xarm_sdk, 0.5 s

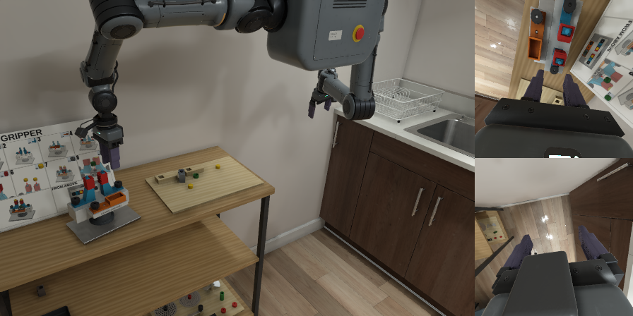R 350 -445 164, 24 -20 -95, -3 -98 20, 94. L 265 586 205, 0 1 -100, 98 21 0, 40. Base. Camera -788 855 775, 72 -52 -47, -57 -82 4
right.set_servo_cartesian([349.9, -445.3, 164.1, 167.9, -13.7, 1.4])
right.set_gripper_position(850)
left.set_servo_cartesian([265.3, 585.7, 205.3, 180.0, -0.4, 102.2])
left.set_gripper_position(360)
base.move(0.0, 0.0, 0.0)

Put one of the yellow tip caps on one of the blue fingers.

right.set_servo_cartesian([349.8, -445.7, 164.4, 167.8, -13.7, 1.4])
left.set_servo_cartesian([268.7, 477.6, 153.6, 179.9, -0.4, 104.3])
base.move(-0.1, 0.1, 0.0)
